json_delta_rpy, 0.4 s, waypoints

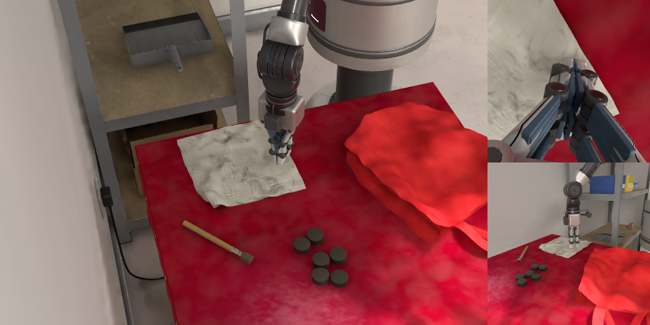R 384 446 37, 0 -1 -100, -72 69 -1, 0. Camera 721 1575 1233, -15 -68 -72, -96 26 -4

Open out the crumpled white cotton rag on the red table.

{"arm": {"position": {"x": -22.9, "y": 10.7, "z": -20.3}, "rotation": {"roll": 0.5, "pitch": 0.1, "yaw": 0.9}}}
